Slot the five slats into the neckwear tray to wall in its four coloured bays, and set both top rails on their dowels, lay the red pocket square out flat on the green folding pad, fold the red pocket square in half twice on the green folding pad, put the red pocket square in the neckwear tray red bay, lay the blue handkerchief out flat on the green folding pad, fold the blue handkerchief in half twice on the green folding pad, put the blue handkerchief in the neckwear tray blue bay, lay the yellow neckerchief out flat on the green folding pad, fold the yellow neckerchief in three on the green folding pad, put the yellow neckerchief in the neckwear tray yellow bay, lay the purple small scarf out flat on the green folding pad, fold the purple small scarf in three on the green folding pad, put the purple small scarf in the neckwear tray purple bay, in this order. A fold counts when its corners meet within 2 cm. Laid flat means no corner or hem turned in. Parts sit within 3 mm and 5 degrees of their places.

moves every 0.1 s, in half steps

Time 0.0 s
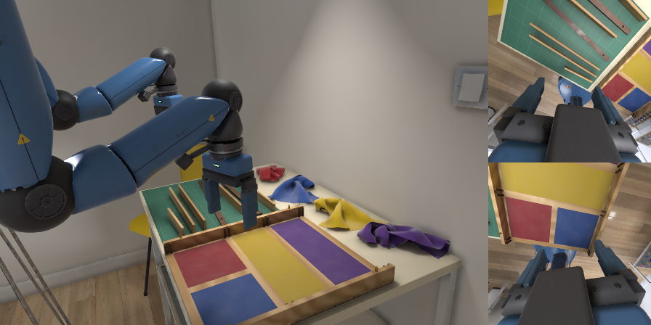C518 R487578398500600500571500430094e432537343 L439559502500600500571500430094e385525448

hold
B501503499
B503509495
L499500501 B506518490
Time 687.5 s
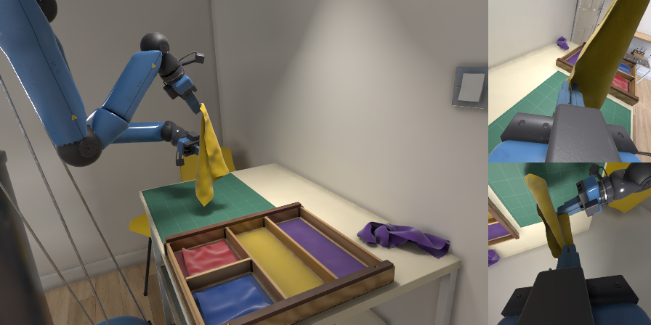C518 R460540508533581549448472581002e401544434 L467582519574531441438500422006e352546523

R507498498 L503496511507500501500
R513500498500502500500 L505492515511500502500
R516500501 L506492517514500505500
R518500501497502500500 L508490521516500506500
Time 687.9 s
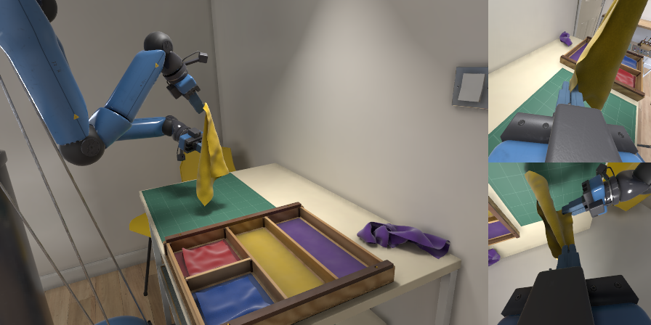C518 R463539508533581548449472582002e402544434 L469581523573539444438506422006e353546523

R520500499497502500500 L508488524517500505500
R520500499 L510486522519500503500
R520500499500502500500 L508488521517500505500
R520500499499504499500 L508486518517502505500
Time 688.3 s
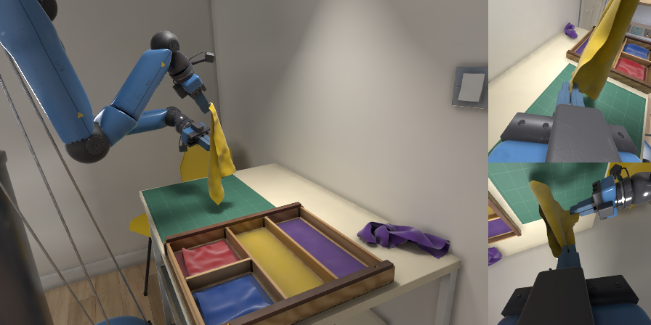C518 R468540507534582547451473583002e405543436 L471578528572548450437514424006e355545524

R520500499 L509486519517502505500
R520500499497502500500 L509486519517500505500
R520500499 L508486518519500506500
R520502499500502500500 L508486518519500506500
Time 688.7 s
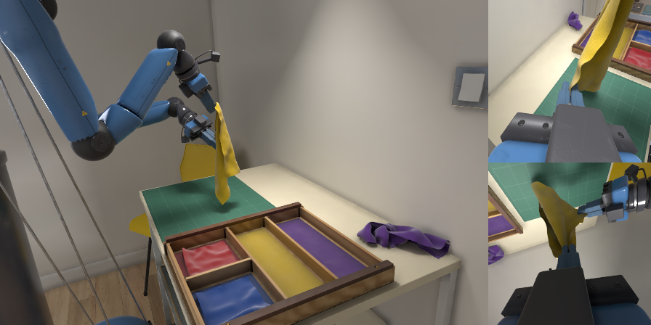C518 R472540507535582545452474584002e407543438 L473575532569558457436522427006e358545525

R520502499500504500500 L509486519519500503500
R518502498 L509486517519500503500
R518502498499502499500 L508484515517500505500
R520504499 L509486517517502505500
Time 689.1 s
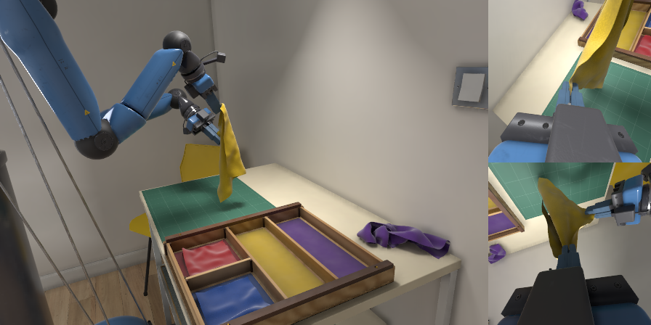C518 R477541507536582544454475585002e409542439 L475572536567565465435530430006e361544526

R520504499497502500500 L509486517517502505500
R518504501 L511484515517500505500
R518506501499502499500 L511486515519500506500
R520506499499504499500 L511486515519500506500
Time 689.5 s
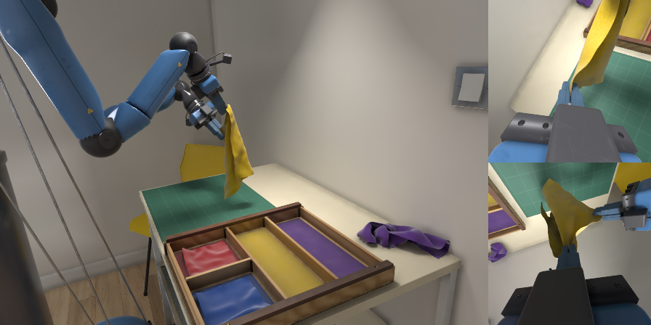C518 R480542507536583542455476586002e411541440 L477569539565571473433536435006e365543527

R520508499 L510486512517500505500
R520508499500502500500 L512486514519500503500
R520508499500502500500 L510488512519502503500
R521510500 L510490512517502505500
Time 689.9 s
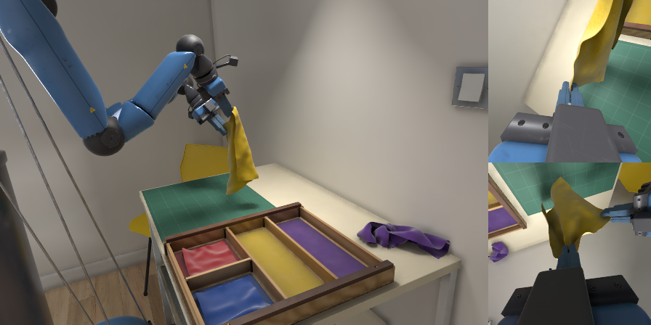C518 R486544507537583541457476587002e413541441 L479566542562577484431543441006e369543527

R521512500497502500500 L510490512517500505500
R520512499 L510488512517500505500
R520512499499504499500 L512490511517500505500
R520514499 L512490511519500506500
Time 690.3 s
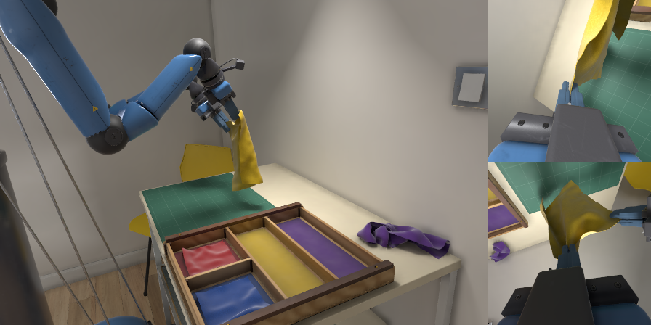C518 R490547507538584539459478588002e415540441 L482564545559581495430548448006e374541528

R518514498 L510492509520500505500
R518516498499502501500 L512492508519500503500
R518518501 L513492506517500505500
R520518502499502499500 L513492506517502505500
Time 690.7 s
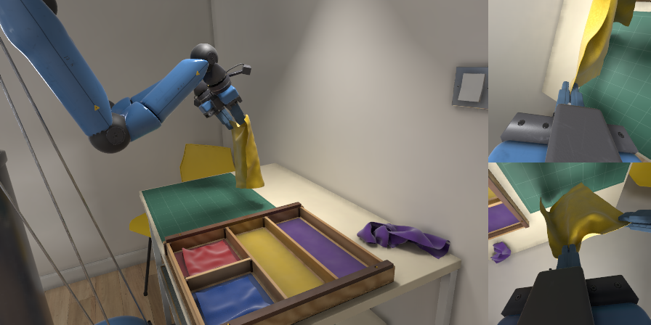C518 R495551507538584538460478589002e416540442 L485563546556583506428552455006e378540527

R520520499499502499500 L512494508517502505500
R520522499499504499500 L513496506517500505500
R520520499 L513496506517500505500
R517520499 L510498504517500505500
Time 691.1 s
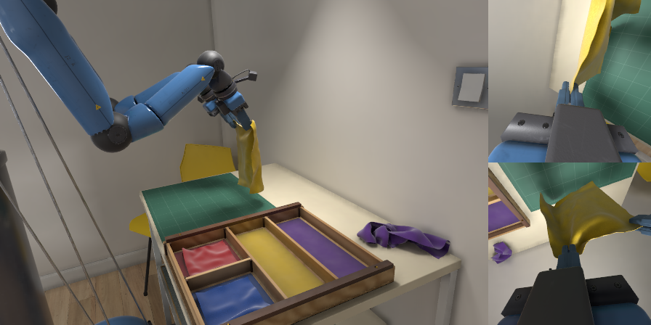C518 R499556507539584536461479590002e417539442 L488562548553583516425555462006e382538526

R513518498499502501500 L509498502514500502500
R508514500 L507498501510500501500
R506510500 L504500501506500503500
R503504500 L501500501504500501500
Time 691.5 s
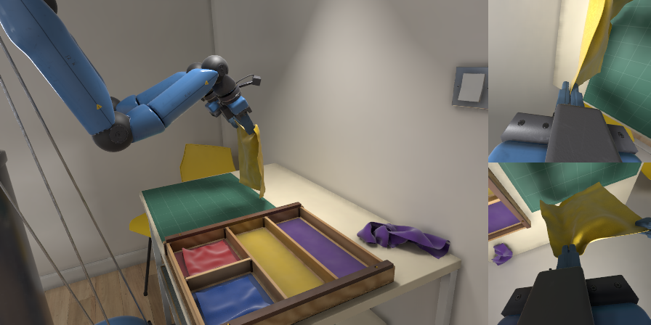C518 R501559506539585536462479590002e418539442 L489562548551583522424556466006e384538525

hold
L500498500500500500500
L500498500
hold
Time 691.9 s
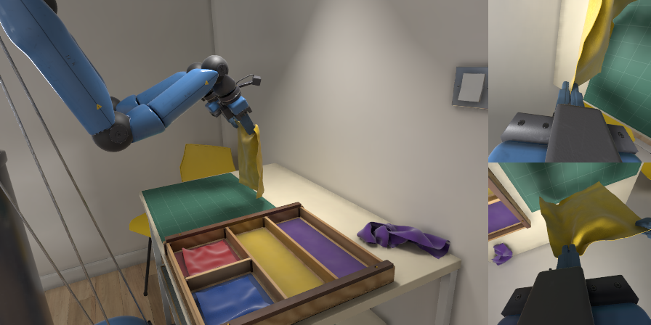C518 R501559506539585536462479590002e418539442 L489562548551583523424556467006e384538525

hold
hold
hold
hold
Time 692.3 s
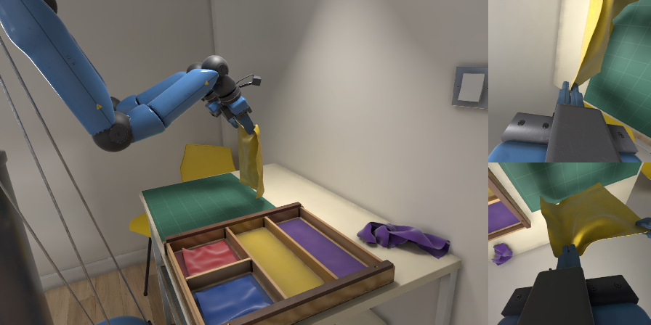C518 R501559507539585536462479590002e418539442 L489562548551583523424556467006e384538525

hold
hold
hold
hold
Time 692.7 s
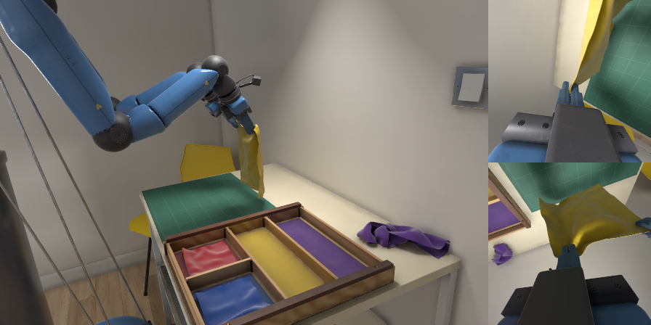C518 R501559507539585536462479590002e418539442 L489562548551583523424556467006e384538525

hold
hold
hold
hold
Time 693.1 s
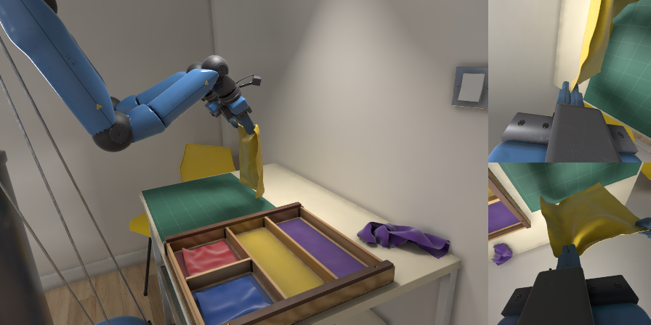C518 R501559507539585536462479590002e418539442 L489562548551583523424556467006e384538525

hold
hold
hold
hold
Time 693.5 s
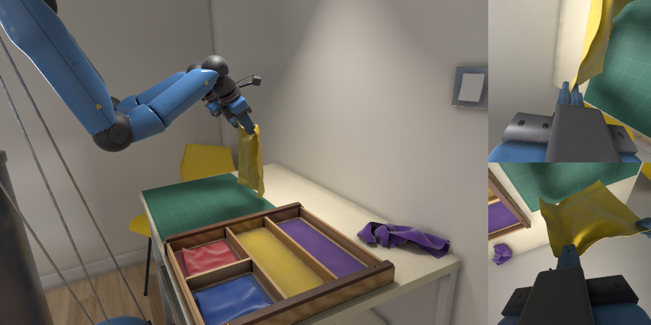C518 R501559507539585536462479590002e418539442 L489562548551583523424556467006e384538525

hold
hold
hold
hold
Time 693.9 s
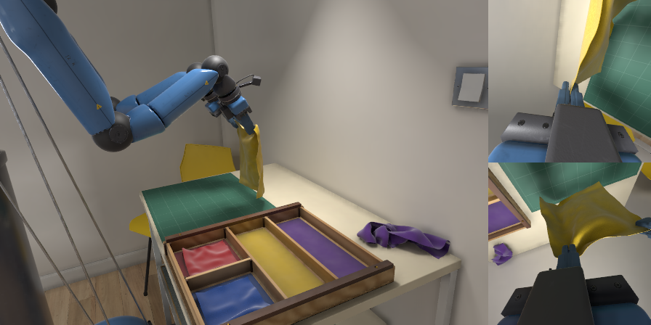C518 R501559507539585536462479590002e418539442 L489562548551583523424556467006e384538525

hold
hold
hold
hold
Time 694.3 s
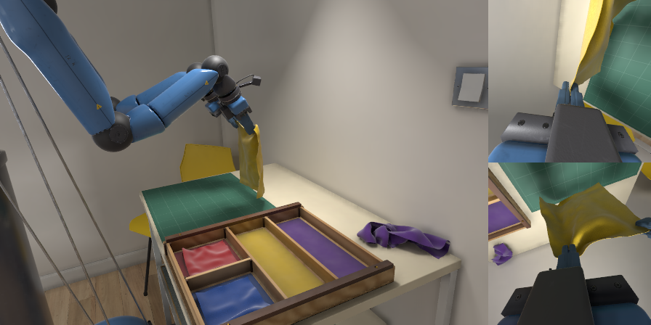C518 R501559507539585536462479590002e418539442 L489562548551583523424556467006e384538525

hold
hold
hold
hold
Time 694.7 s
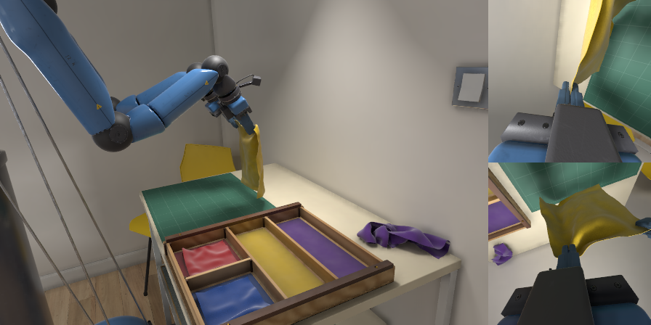C518 R501559507539585536462479590002e418539442 L489562548551583523424556467006e384538525

hold
hold
hold
hold
